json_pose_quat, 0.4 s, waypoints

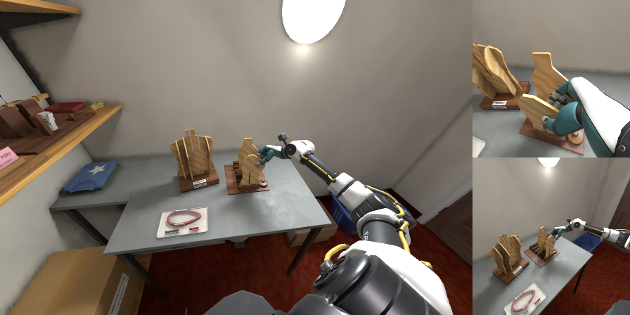R 525 -480 207, 29 64 -71, 91 -42 -1, 21, tips 15 29 124, 21 65 126, 4 65 125, -13 66 122, -27 68 109. Base. Head -33 36. Camera 78 -54 696, 66 -44 -61, -54 -84 1
{"arm": {"position": [0.525, -0.480, 0.207], "rotation": [0.209, -0.779, -0.498, -0.318], "gripper": 0.021, "thumb": [0.015, 0.029, 0.124], "index": [0.021, 0.065, 0.126], "middle": [0.004, 0.065, 0.125], "ring": [-0.013, 0.066, 0.122], "little": [-0.027, 0.068, 0.109]}, "base": [0.000, 0.000, 0.000], "head": [-0.575, 0.629]}

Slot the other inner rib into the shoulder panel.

{"arm": {"position": [0.527, -0.476, 0.202], "rotation": [0.205, -0.777, -0.499, -0.324], "gripper": 0.022, "thumb": [0.015, 0.028, 0.124], "index": [0.021, 0.065, 0.125]}, "base": [0.000, 0.000, -0.001]}
